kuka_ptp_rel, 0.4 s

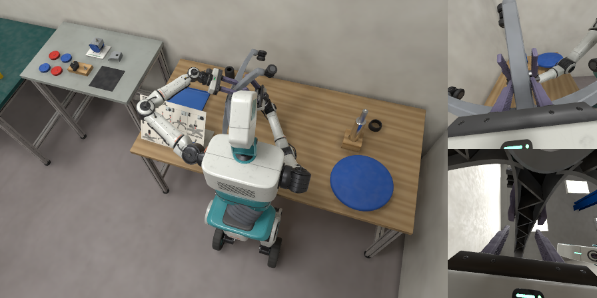R joints 42 -15 -28 51 162 -79 71, 487 116 465, -13 44 89, -98 -16 -7, 72. L joints 128 65 -125 101 -13 51 101, 485 147 404, 17 -90 -39, -98 -16 -8, 45. Torso joints 332. Base. Camera -594 -252 1806, 44 23 -87, 31 -94 -9

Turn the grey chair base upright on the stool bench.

R: PTP_REL {A1 -1.77, A2 0.64, A3 4.67, A4 -4.36, A5 -4.08, A6 -6.67, A7 1.03}
R: GRIP(79.5)
L: PTP_REL {A1 0.06, A2 -0.04, A3 0.01, A4 -0.02, A5 -0.01, A6 0.01, A7 0.09}
L: GRIP(35.6)
